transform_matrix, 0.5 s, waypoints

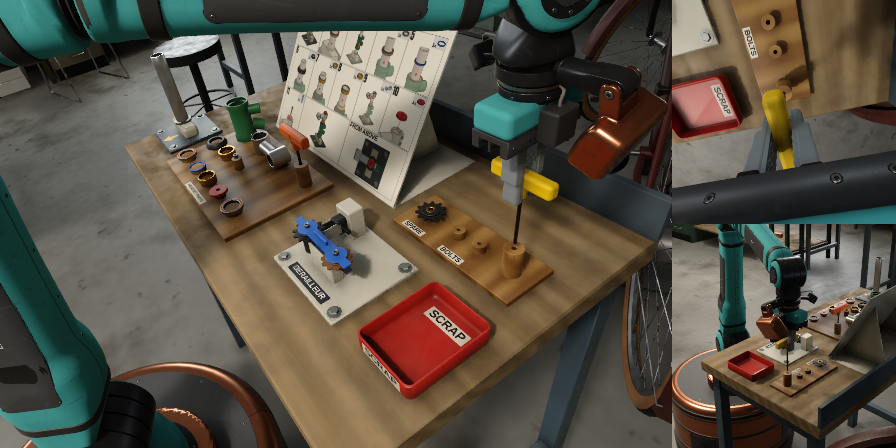R 697 -41 949, 1 -2 -100, 94 35 0, 15. Camera 444 -429 1291, 7 77 -64, 96 -22 -15
matrix: -0.352 0.936 0.007 0.697 0.936 0.352 -0.016 -0.041 -0.018 0.001 -1.000 0.949; gripper: 0.015

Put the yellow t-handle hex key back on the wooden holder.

matrix: -0.352 0.936 0.008 0.696 0.936 0.352 -0.016 -0.041 -0.018 0.002 -1.000 0.937; gripper: 0.000
